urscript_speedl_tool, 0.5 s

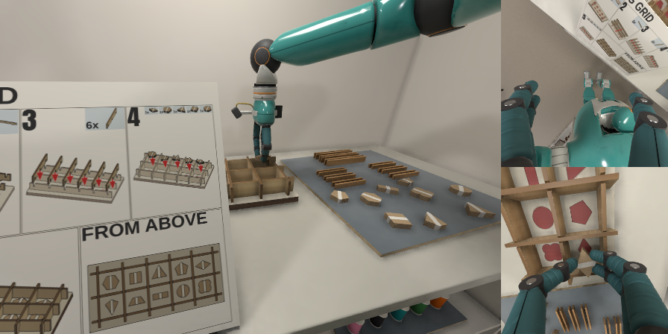R 34 180 469, 0 100 0, -14 0 99, 17, tips 0 -18 145, 12 15 146, -12 18 147. L -273 -192 -41, 0 100 0, 70 0 72, 126, tips 0 75 145, 12 -74 147, -12 -74 147. Base. Head -46 25. Camera 262, 0 42 91, 100 0 0

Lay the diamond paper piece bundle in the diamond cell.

speedl(in_tool([0.005, -0.002, 0.021, 0.00, 0.00, 0.14]), a=5) # right
rq_move(250) # right
set_thumb([0.000, 0.000, 0.000]) # right
set_index([0.000, 0.000, 0.000]) # right
set_middle([0.000, 0.000, 0.000]) # right
speedl(in_tool([0.000, 0.000, 0.000, 0.00, 0.00, 0.00]), a=5) # left
rq_move(0) # left
set_thumb([0.000, 0.000, 0.000]) # left
set_index([0.000, 0.000, 0.000]) # left
set_middle([0.000, 0.000, 0.000]) # left
set_base([0.000, 0.000, 0.000])
set_head([0.00, 0.00])
